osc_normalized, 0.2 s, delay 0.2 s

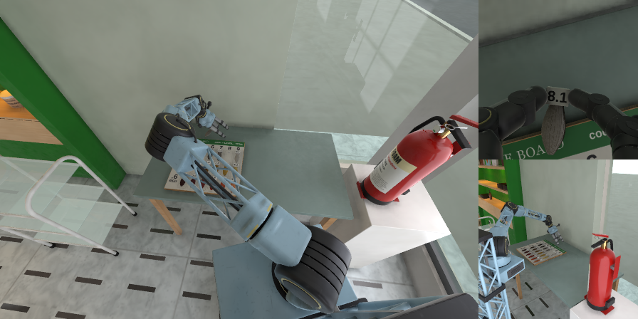R 967 149 78, 34 -25 -91, -61 -79 -1, 22, tips 0 -25 176, 30 98 174, 0 21 178, -30 101 174. Camera 14 186 916, 61 -14 -78, -23 -97 0

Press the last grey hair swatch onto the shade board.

[-0.263, -0.101, -0.004, -0.010, 0.005, 0.148, 0.91, 0.000, 0.007, -0.006, 0.000, 0.000, 0.000, 0.000, -0.007, -0.006, 0.000, 0.000, 0.000]
